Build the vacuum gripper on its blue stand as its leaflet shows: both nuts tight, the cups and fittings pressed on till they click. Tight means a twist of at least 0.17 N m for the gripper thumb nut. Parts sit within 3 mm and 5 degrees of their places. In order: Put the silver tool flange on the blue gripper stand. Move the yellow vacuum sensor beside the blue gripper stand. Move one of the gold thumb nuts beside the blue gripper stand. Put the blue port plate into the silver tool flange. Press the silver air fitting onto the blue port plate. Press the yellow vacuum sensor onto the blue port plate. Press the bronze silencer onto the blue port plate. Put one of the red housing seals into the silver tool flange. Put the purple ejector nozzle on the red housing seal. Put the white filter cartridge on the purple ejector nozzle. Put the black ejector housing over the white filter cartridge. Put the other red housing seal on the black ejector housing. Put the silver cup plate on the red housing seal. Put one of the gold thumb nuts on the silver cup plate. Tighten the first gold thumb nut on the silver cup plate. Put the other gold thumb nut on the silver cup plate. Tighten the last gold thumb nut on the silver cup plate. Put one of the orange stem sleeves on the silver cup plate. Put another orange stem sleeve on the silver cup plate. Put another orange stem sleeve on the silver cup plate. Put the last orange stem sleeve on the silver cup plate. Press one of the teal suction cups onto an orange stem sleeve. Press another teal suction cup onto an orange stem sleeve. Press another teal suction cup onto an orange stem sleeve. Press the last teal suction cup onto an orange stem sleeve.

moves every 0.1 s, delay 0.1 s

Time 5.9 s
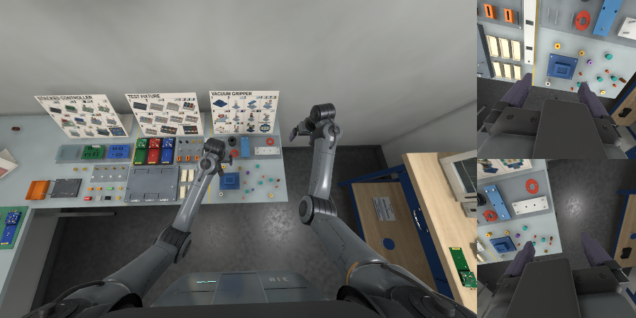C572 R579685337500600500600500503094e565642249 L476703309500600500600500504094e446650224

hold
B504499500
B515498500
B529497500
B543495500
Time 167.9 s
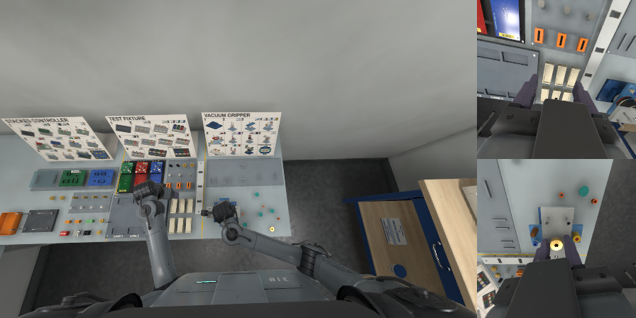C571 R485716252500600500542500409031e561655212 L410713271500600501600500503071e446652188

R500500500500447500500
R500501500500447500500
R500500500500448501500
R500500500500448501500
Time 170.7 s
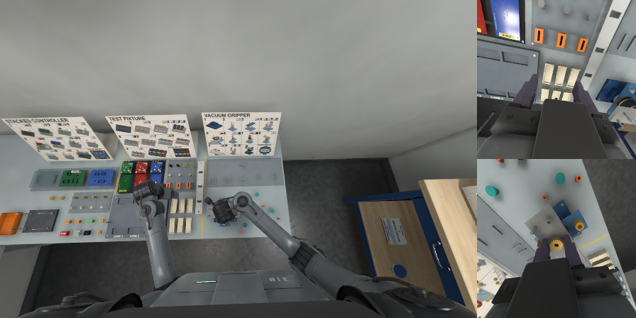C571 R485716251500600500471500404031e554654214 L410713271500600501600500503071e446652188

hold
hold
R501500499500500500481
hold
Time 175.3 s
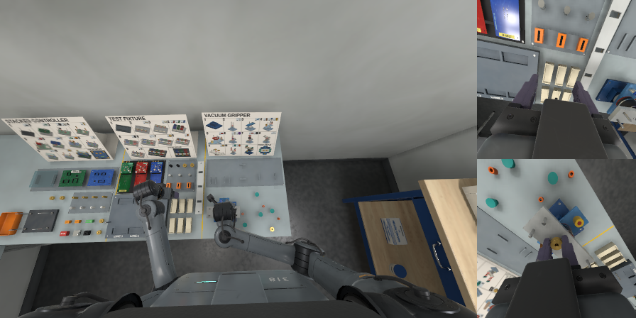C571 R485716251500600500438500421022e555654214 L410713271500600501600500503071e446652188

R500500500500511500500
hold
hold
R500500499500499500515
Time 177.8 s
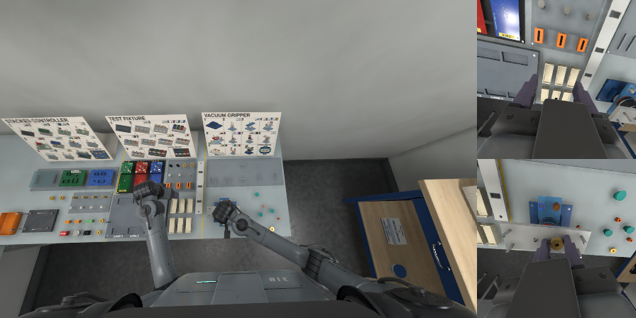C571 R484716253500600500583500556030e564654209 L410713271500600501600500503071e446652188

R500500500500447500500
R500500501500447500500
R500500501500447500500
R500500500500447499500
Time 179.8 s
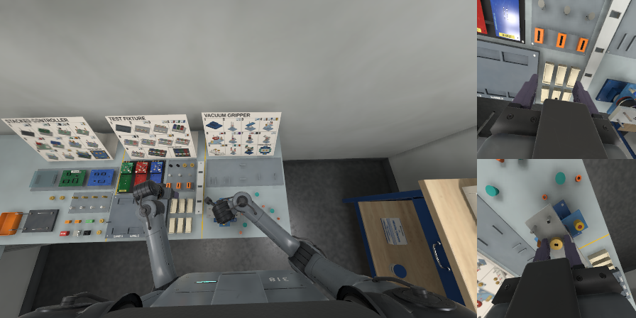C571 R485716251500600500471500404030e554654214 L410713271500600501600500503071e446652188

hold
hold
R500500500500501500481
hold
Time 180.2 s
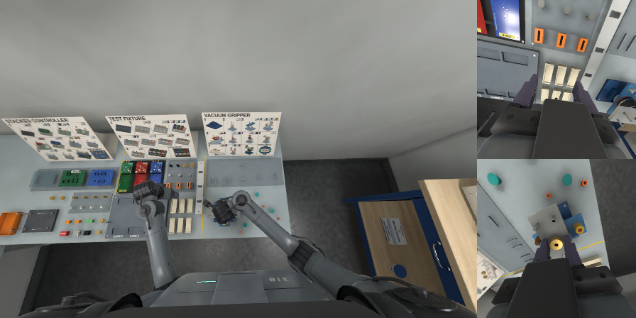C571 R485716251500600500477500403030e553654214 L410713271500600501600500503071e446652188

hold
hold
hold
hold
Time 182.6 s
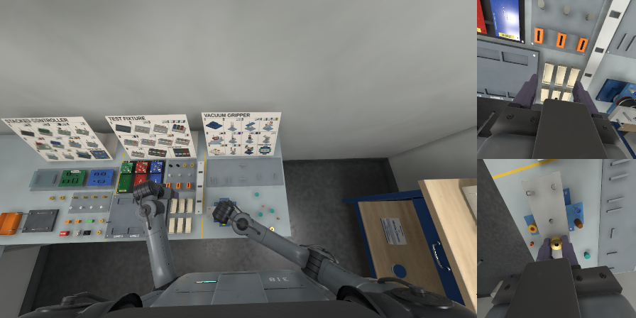C571 R484716253500600500532500595022e564655209 L410713271500600501600500503071e446652188

R499500500500554500500
R499500500500553501500
R499500500500553501500e492500505
R499500500500553500500
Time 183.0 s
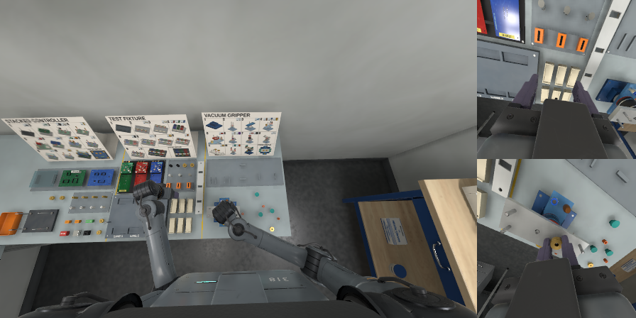C571 R484716253500600500587500550022e562655211 L410713271500600501600500503071e446652188

R499500500500553500500
R499500501500553500500
R499500501500553500500
R499500500500553500500
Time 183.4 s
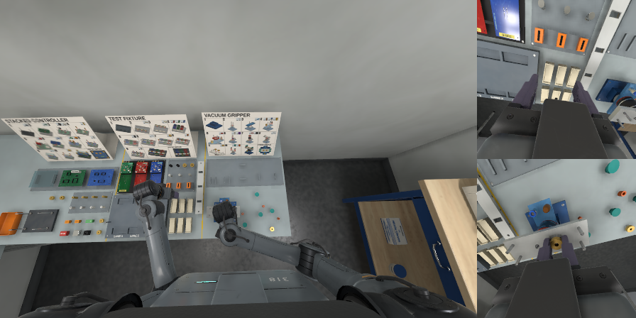C571 R485716252500600500592500461022e558654214 L410713271500600501600500503071e446652188

R499500500500553500500
R500500500500553501500e494499499
R500500500500553500500e500500498
R500500500500554500500e500500500
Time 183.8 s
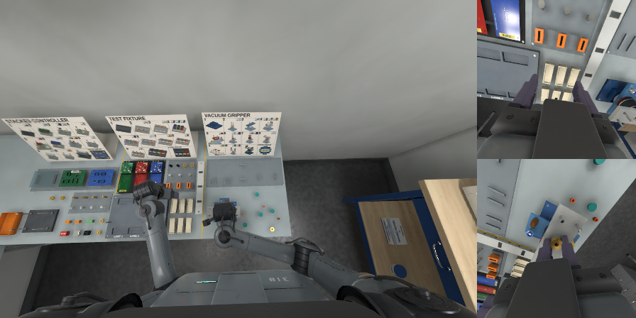C571 R485716251500600500546500411023e555654214 L410713271500600501600500503071e446652188

R500499500500555500500e500500501
R500499500500555500500e501500500
R500500500500554500500e500500500
R500500500500552500500e500500500
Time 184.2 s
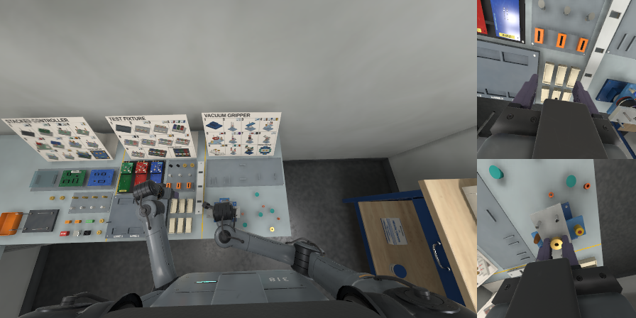C571 R485716251500600500466500406023e555654214 L410713271500600501600500503071e446652188

R500500499500539500500
R501500499500524500500
R500501499500512500500
hold
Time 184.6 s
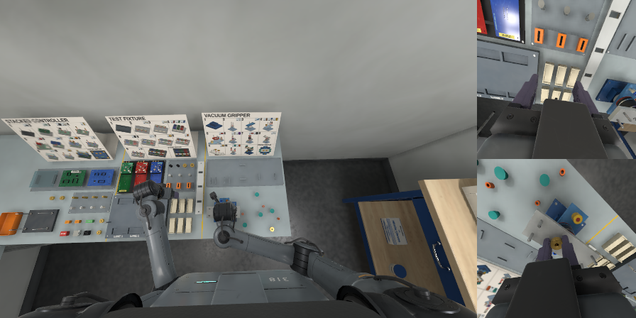C571 R485716251500600500432500427023e554654214 L410713272500600501600500503071e446652188

hold
R500501500500501500515
R500501500500500500508
hold
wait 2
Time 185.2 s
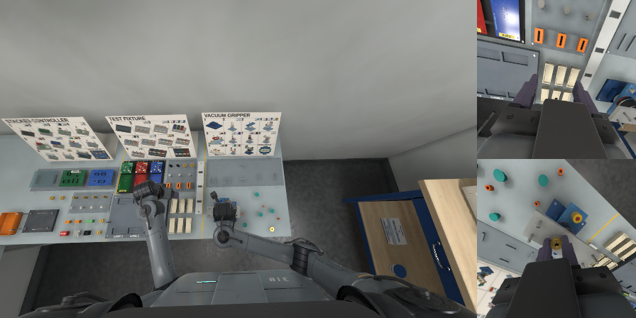C571 R485716251500600500431500427030e554654214 L410713271500600501600500503071e446652188

hold
R500497500
R499492500e509500511
R499487500500496500500e514500516
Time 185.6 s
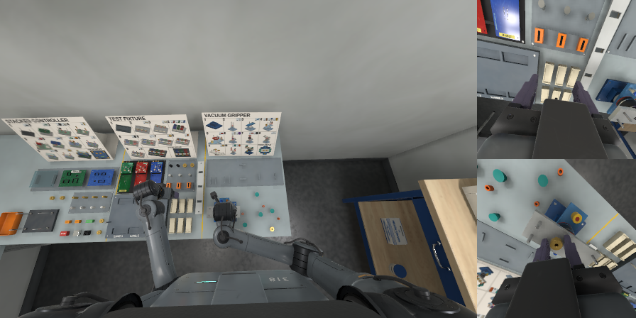C571 R484715250500600500431500427030e556654216 L410713271500600501600500503071e446652188

R500482500500490500500e515499520
R501485500500478500500e512499514
R500493500499463500500
R500499499499454500500
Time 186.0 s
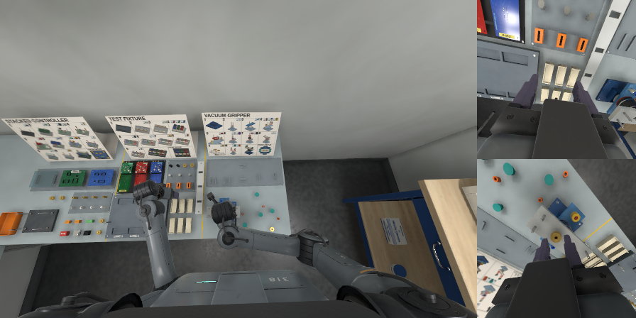C571 R485709251500600501452501412031e561654222 L410713272500600501600500503071e446652188

R500500500500452500500
R501500501500451500500
R500500501500451500500
R500500499500452500500
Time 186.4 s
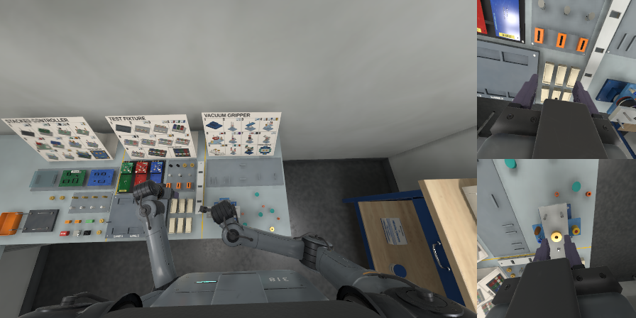C571 R485709252500600500525500403031e563654217 L410713272500600501600500503071e446652188

R500500499500452500500
R500499500500459501500
R500497500500472501500
R504495500500484500508
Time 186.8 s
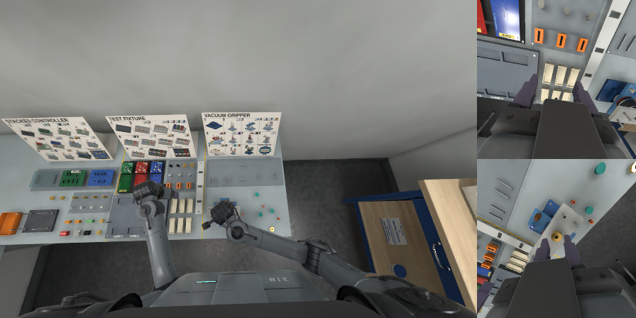C571 R485709252500600500579501438030e565654214 L410713271500600501600500503071e446652188

R511492499500492500500
R522493496500494500500
R535497492500492500500
R543504488500490500500
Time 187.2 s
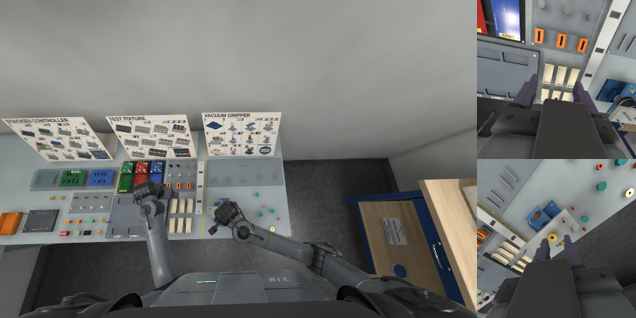C571 R492706251499600501587501451038e574654211 L410713271500600501600500503071e446652188

R546511485500489500500
R546516483500489499500
R545518483500489499500
R543521483500489500500
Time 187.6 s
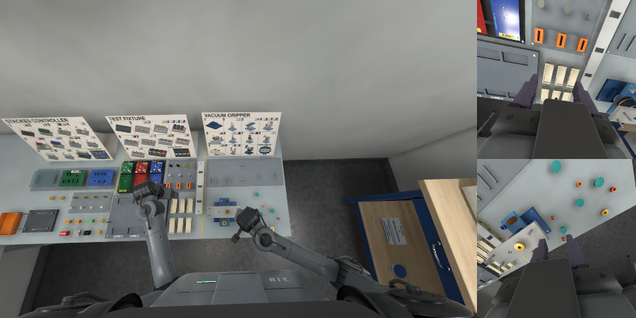C571 R512711244500600500594500466039e590648196 L410713271500600501600500503071e446652188

R541525481500489500500
R540528481500489500500
R540529483500489500500
R538530483500489500500e503482467
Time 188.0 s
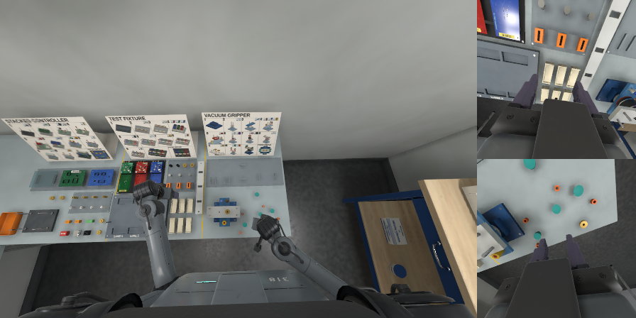C571 R531722236499600500599501483039e592639174 L410713271500600501600500503071e446652188

R534531483501489499500e506486480
R528530487501490499500e504492490
R518529491500493500500e501498498
R510524496500495500500
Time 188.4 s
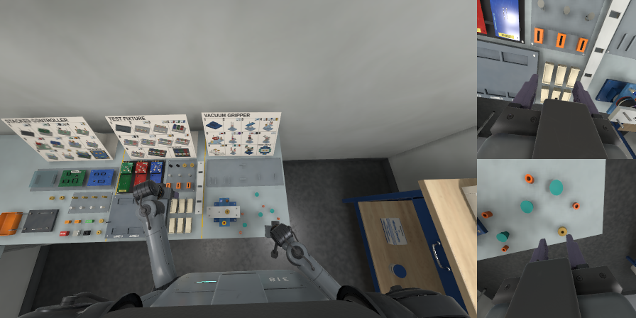C571 R544736230500600500600500499039e594636169 L410713271500600501600500503071e446652188

R504518499
R501511499
hold
hold
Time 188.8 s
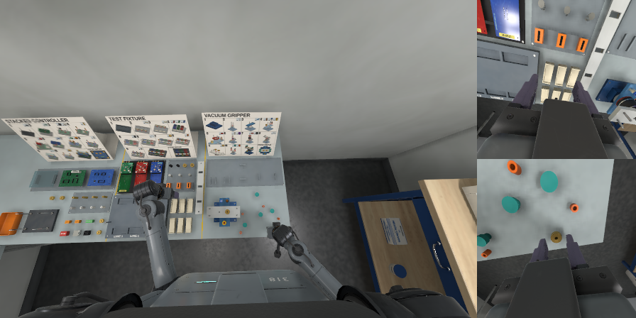C571 R546743229500600500600500502039e593637170 L410713271500600501600500503071e446652188

hold
R500500500
R500501500
R500507500
R500512501
R500512501
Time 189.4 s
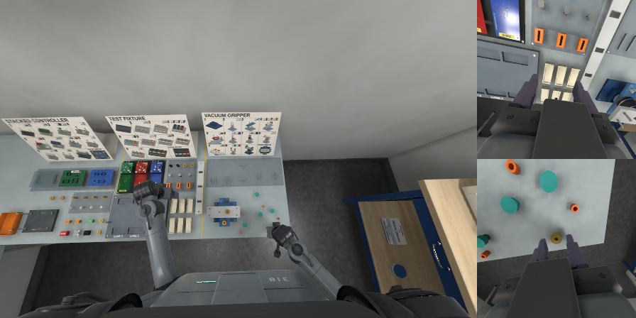C571 R546746229500600500600500502039e592638171 L410713271500600501600500503071e446652188

R499510500
R499506500
hold
hold
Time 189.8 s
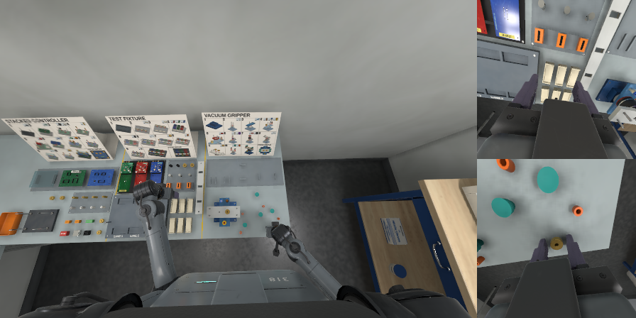C571 R546748229500600500600500502039e591639172 L410713271500600501600500503071e446652188

R500500500500500500473
hold
hold
hold
hold
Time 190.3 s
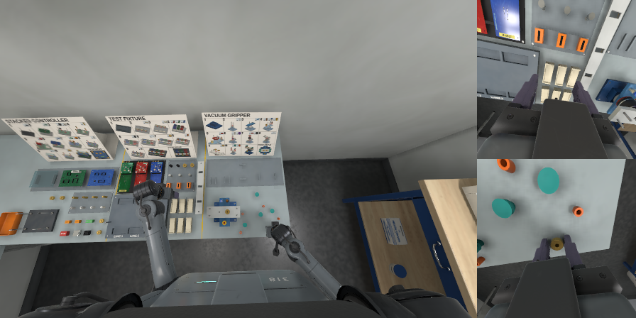C571 R546748229500600500600500502023e591639172 L410713271500600501600500503071e446652188

hold
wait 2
R500493500500499500500
R499484500500498500500
R495476501500494500500
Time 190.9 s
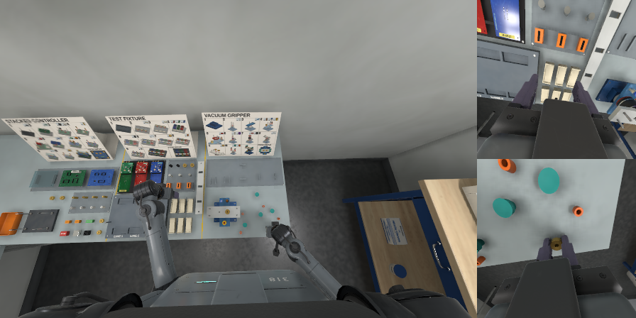C571 R545746229500600500600500503022e592638171 L410713271500600501600500503071e446652188

R488469503500490500500
R478464507500486500500
R469463510500484500500
R463466513500483500500
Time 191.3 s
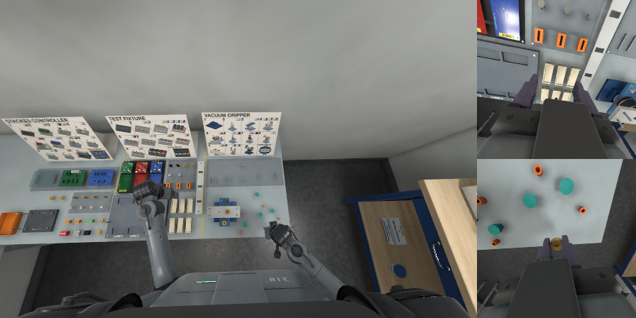C571 R538732232500600501598500520022e598638176 L410713271500600501600500503071e446652188

R459469514499482500500
R456472514499482500500
R454473514500483500500
R454475514500483500500
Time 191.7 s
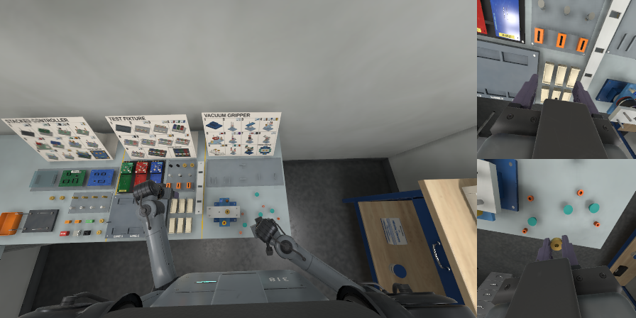C571 R519718238500600500589500546022e594646192 L410713271500600501600500503071e446652188

R454477515500483500500
R453479515499483500500
R453481516499483501500
R454484515500484501500
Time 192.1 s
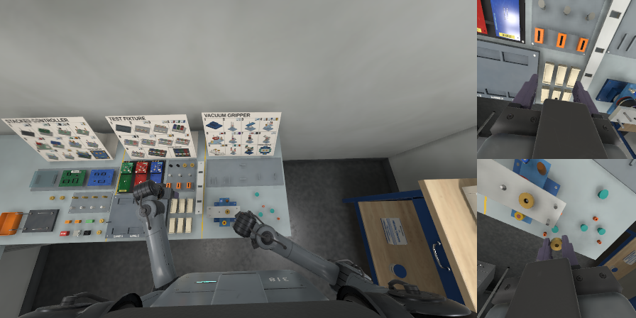C571 R499708244500600500574500567022e576653202 L410713271500600501600500503071e446652188

R457488514500485500500
R461492513500486500500
R466497510500488500500
R474503508500490500500
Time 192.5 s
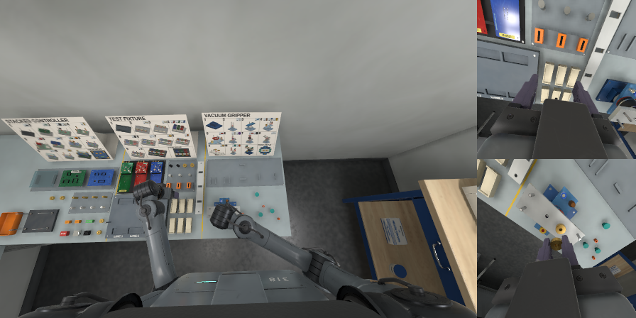C571 R480704250500600500557500582022e560655210 L410713271500600501600500503071e446652188

R481507507500493501500
R490509504500496501500
R497509501500496500500
R501507500500491500500
